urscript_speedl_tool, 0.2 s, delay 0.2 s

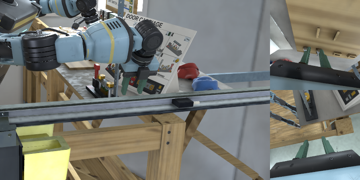R 26 447 1358, -15 93 34, 91 0 41, 45. L -125 471 2051, 34 93 12, -32 0 95, 30. Base. Camera 555, 2 31 95, 100 -8 0

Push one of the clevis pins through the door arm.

speedl(in_tool([0.000, 0.000, 0.000, 0.00, 0.00, 0.00]), a=5) # right
rq_move(150) # right
speedl(in_tool([-0.037, 0.022, 0.100, -0.03, 0.02, -0.10]), a=5) # left
rq_move(185) # left
set_base([0.000, 0.000, 0.00])
